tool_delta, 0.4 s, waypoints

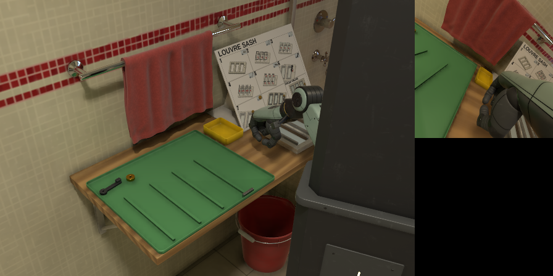R 171 767 1138, -5 99 9, -57 -11 82, 0, tips 22 44 128, 24 69 131, 8 53 90, -14 48 79. Base. Camera 832, 0 55 84, 100 0 0

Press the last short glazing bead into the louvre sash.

R622400490507501496500i500500500m500500500r500500499
